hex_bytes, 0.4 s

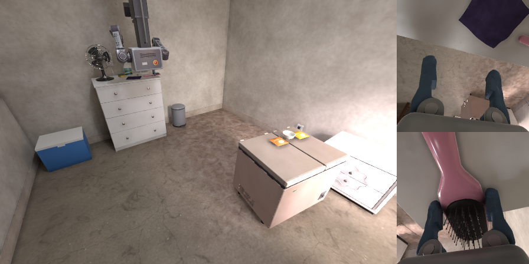R -605 483 2344, 0 100 0, -50 0 87, 61. L -888 255 2132, 0 100 0, 84 0 54, 72. Base. Camera 1457, 0 51 86, 100 0 0

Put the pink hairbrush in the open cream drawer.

8417726157F2801973600800800800800800800000800800800
